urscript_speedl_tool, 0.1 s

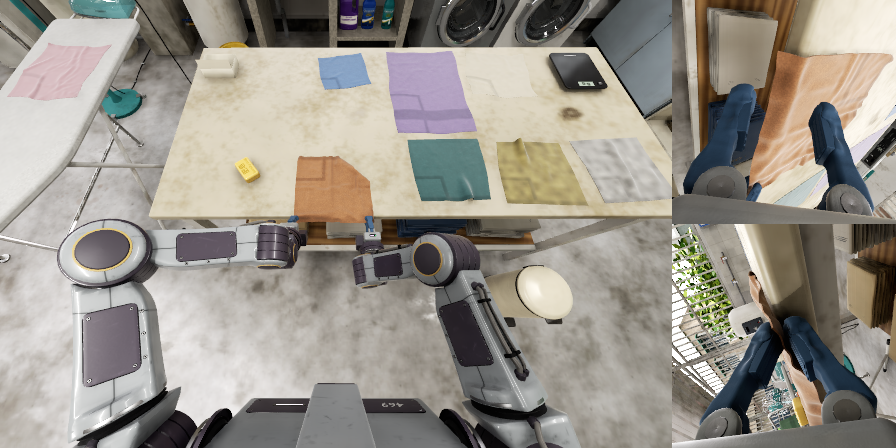R 103 658 265, -1 25 97, 0 97 -25, 1. L -119 601 220, -1 79 61, 0 -61 79, 40. Base. Head 0 69. Camera 1479, 0 93 36, 100 0 0

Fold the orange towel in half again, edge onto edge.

speedl(in_tool([0.000, 0.000, 0.000, 0.00, 0.00, 0.00]), a=5) # right
rq_move(255) # right
speedl(in_tool([0.007, -0.053, 0.004, -0.68, 0.04, -0.05]), a=5) # left
rq_move(115) # left
set_base([0.000, 0.000, 0.00])
set_head([0.00, 0.00])
